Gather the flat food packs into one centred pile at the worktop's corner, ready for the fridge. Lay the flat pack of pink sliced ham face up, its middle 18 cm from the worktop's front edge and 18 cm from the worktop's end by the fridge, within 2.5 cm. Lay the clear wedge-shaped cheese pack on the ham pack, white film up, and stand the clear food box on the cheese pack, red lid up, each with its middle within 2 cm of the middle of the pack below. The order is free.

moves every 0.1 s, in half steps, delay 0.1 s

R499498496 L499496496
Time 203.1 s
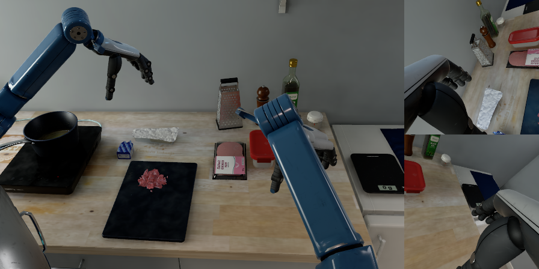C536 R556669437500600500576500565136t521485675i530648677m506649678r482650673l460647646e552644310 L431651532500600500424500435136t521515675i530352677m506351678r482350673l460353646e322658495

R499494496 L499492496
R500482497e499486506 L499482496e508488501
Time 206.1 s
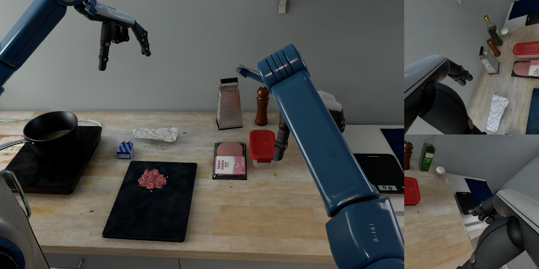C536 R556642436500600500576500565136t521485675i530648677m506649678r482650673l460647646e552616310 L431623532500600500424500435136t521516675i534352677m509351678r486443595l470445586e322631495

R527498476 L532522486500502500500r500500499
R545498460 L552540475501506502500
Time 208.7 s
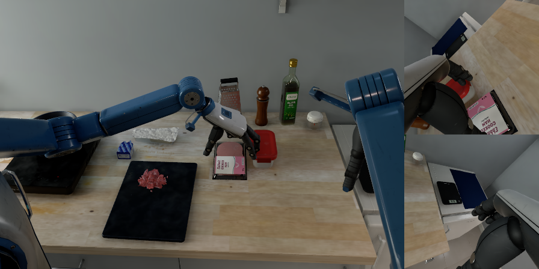C536 R589642409500600500576500565136t521485675i530648677m506649678r482650673l460647646e553615282 L516702501501599514400499508136t521516675i534352677m509351678r486443594l469444585e380665480

hold
hold
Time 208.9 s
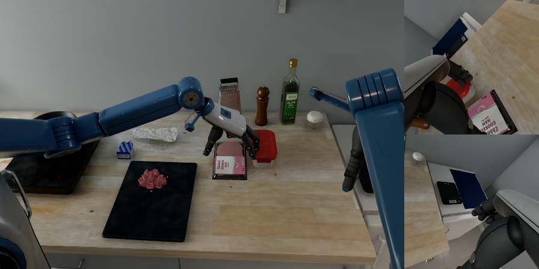C536 R589642409500600500576500565136t521485675i530648677m506649678r482650673l460647646e553615282 L516702501501599514400500508136t521516675i534352677m509351678r486443594l469444585e379665480

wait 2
R494494499 L494496499
L494494499
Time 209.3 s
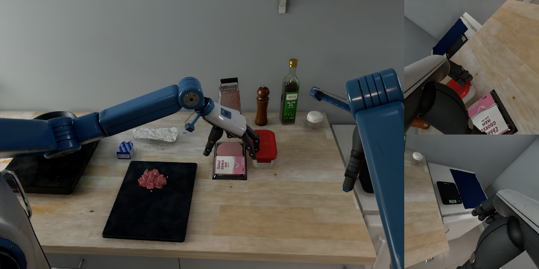C536 R589642409500600500576500565136t521485675i530648677m506649678r482650673l460647646e553615282 L516702501501599514400500508136t521516675i534352677m509351678r486443594l469444585e379665480

hold
R497498500
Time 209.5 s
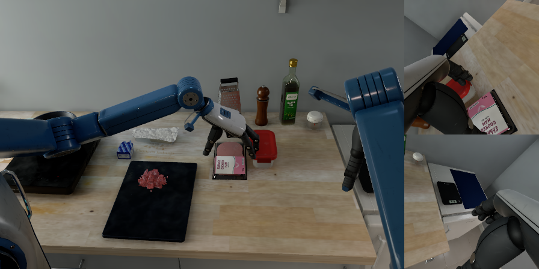C536 R588641409500600500576500565136t521485675i530648677m506649678r482650673l460647646e553615282 L515702501501599514400500508136t521516675i534352677m509351678r486443594l469444585e379665480

hold
Lt500499500i500503501m500501500
L494508499t500496501i500505501m500504500
